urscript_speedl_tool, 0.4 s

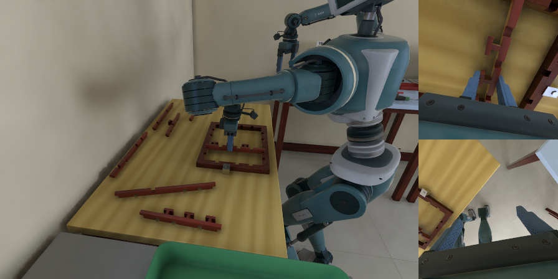R 376 300 1226, 0 100 0, 71 0 70, 110. L 86 519 847, 0 100 0, -16 0 -99, 33. Base. Camera 548, 0 50 86, 100 0 0

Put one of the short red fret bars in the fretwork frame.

speedl(in_tool([0.000, 0.000, 0.000, 0.00, 0.00, 0.00]), a=5) # right
rq_move(0) # right
speedl(in_tool([0.002, 0.000, 0.010, 0.00, 0.00, 0.00]), a=5) # left
rq_move(255) # left
set_base([0.000, 0.000, 0.000])
